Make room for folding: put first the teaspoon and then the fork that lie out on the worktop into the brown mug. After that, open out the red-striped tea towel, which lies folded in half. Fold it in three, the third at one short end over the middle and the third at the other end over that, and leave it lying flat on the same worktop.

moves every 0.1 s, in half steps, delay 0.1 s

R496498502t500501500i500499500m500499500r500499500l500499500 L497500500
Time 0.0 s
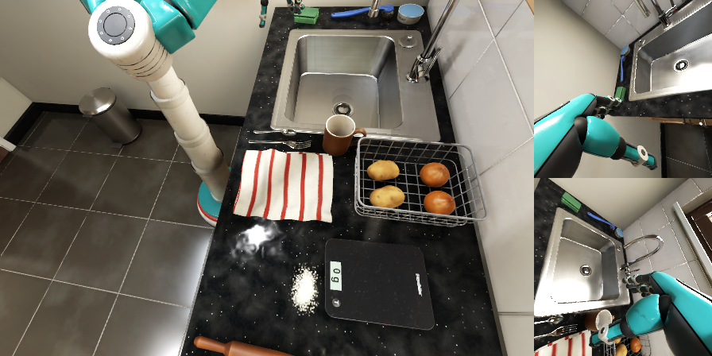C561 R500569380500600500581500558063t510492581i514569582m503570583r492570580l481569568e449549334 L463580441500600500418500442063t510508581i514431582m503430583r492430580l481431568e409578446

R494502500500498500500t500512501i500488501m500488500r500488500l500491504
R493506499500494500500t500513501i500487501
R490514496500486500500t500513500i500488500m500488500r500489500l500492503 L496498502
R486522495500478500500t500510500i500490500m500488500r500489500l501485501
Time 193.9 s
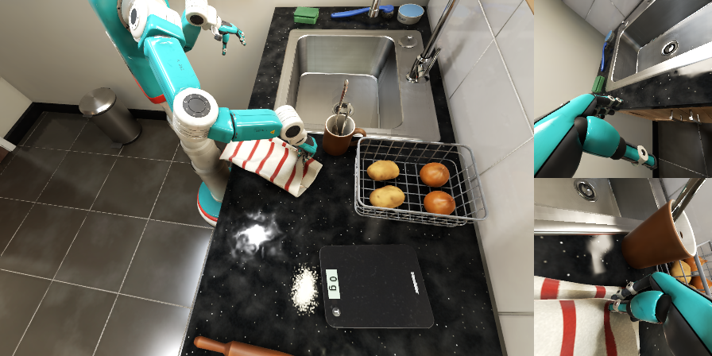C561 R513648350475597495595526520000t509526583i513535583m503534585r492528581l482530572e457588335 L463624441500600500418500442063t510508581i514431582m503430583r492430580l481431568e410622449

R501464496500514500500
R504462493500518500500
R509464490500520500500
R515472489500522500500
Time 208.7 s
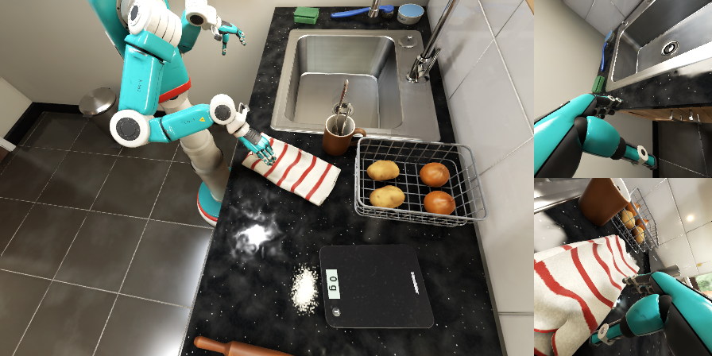C561 R485637345500600494589497455063t510492581i514569582m503569583r492570580l482569568e416603344 L463624441500600500418500442063t510508581i514431582m503430583r492430580l481431568e411622448

R497494500
hold
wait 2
R496488496499502499500
R491476489497506494500e491506510
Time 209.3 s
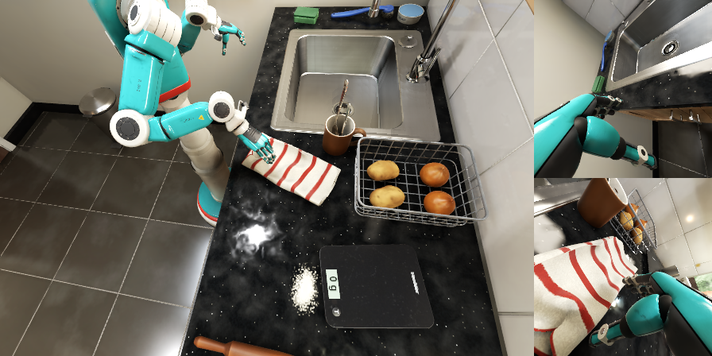C561 R485636345500600494589497455063t510492581i514569582m503569583r492570580l482569568e416603344 L463624441500600500418500442063t510508581i514431582m503430583r492430580l481431568e410621448

R482464478494512492500e478508518
R472456466493516490500e471496514
R461454448491518489500
R452456434492518488500
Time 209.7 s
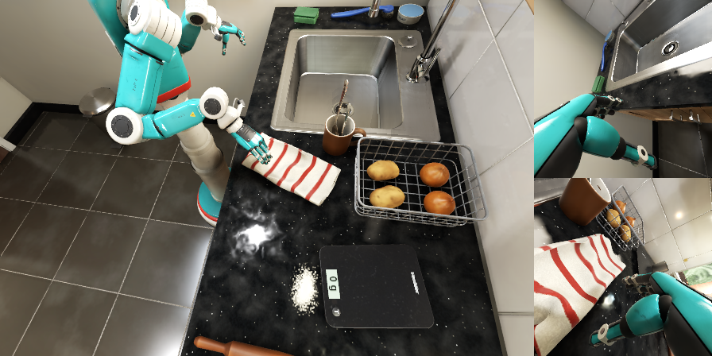C561 R481629339505599489584490447063t510492581i514569582m503569583r492570580l482569568e409602347 L463624441500600500418500442063t510508581i514431582m503430583r492430580l481431568e410622448

R446462426492518488500e452486529
R443468423491518489500e459494536
R446474429491518489500e463476520
R453476435493516490500e463452502
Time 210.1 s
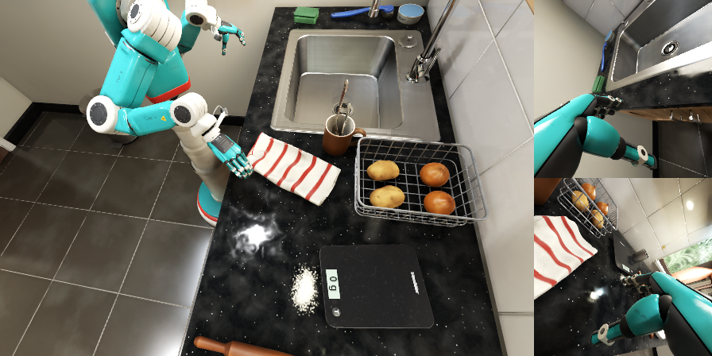C561 R472622325511598484577481439063t510492581i514569582m503569583r492570580l482569568e402599351 L463624441500600500418500442063t510508581i514431582m503430583r492430580l481431568e411621448

R465482452494512492500e473452494
R476488470
R488494486499504499500
R496496496
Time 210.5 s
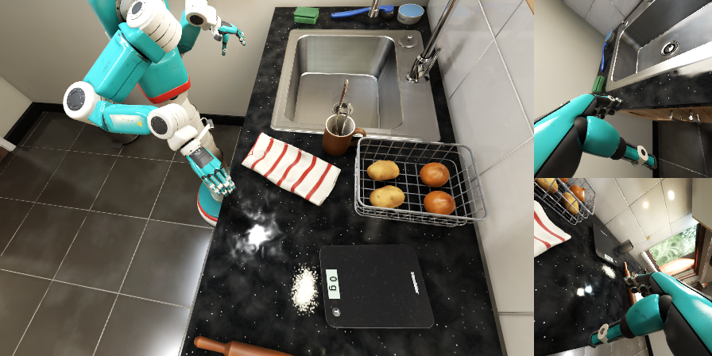C561 R465618314515597479570474433063t510492581i514569582m503569583r492570580l482569568e396591351 L462624441500600500418500442063t510508581i514431582m503430583r492430580l481431568e411622448

hold
hold
hold
hold
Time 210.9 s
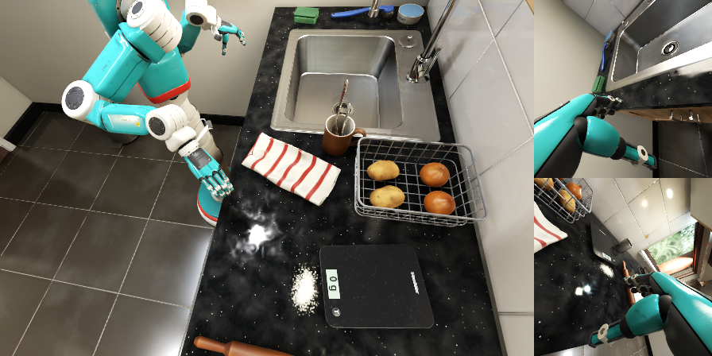C561 R465618314515596478569474433063t510492581i514569582m503569583r492570580l482569568e396591351 L463624441500600500418500442063t510508581i514431582m503430583r492430580l481431568e411622448

hold
hold
hold
hold
